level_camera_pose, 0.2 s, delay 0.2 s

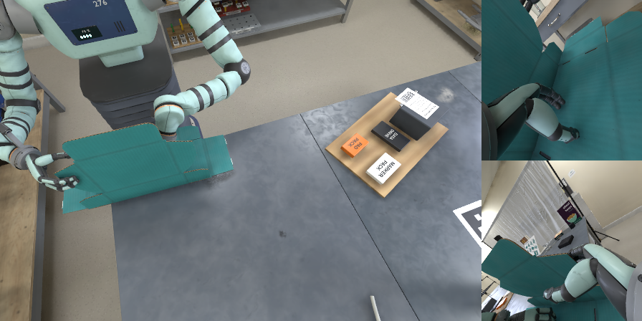R -433 551 282, 97 9 22, 21 10 -97, 52, tips 12 9 105, 18 71 105, 4 75 105. L -266 708 365, 0 100 0, 52 0 85, 49, tips 12 -9 105, 18 -70 105, 4 -70 105. Base. Camera 1483, -1 88 47, 100 2 0
R392638321597509522521510403052t500500500i500500500m500500500 L433677341500600500552500585049t500500500i500500500m500500500 B500500500

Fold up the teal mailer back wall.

R393637314597507521519522404051m500496500 L434678342501600500552499586047t504498500m500499502
